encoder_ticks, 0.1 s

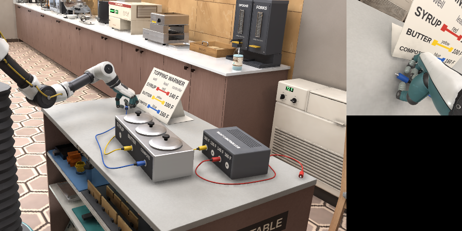R joints 37 4 71 -19 -76 45, 618 -329 2, 4 5 -100, 70 -71 -1, 14, tips 17 26 107, 17 67 108, 6 44 74, -10 40 66, -21 39 60. Torso joints 332. Base. Camera -698 -1554 600, 77 55 -33, 60 -80 5
2464,2098,2860,1831,1182,2561,14,17,26,107,17,67,108,6,44,74,-10,40,66,-21,39,60,332,0,0,2048

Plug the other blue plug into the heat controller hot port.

2459,2098,2858,1830,1189,2564,14,17,26,107,17,67,107,7,43,73,-10,40,66,-21,39,59,332,0,0,2048
